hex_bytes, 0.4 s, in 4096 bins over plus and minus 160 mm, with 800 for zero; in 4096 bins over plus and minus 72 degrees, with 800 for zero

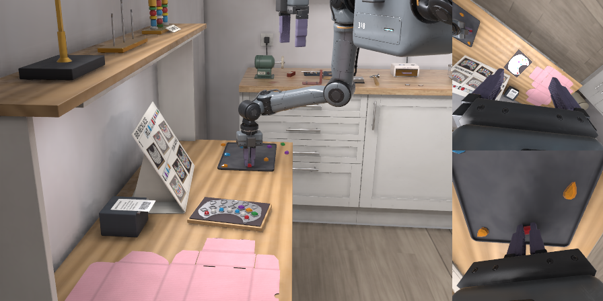R 83 687 1864, 0 100 0, 99 1 14, 14. L 182 169 1434, 0 100 0, 30 0 -95, 94. Base. Camera 709, 0 32 95, 100 1 0

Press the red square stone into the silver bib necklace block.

7C47F073D800800800FFF800800800800800800000800800800
